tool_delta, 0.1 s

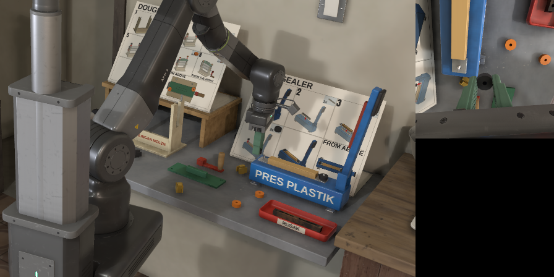R 218 746 1647, 0 100 0, -32 0 -95, 23. Base. Camera 866, 4 40 91, 100 -10 0

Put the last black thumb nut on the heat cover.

R509465504500500489490 B500500500
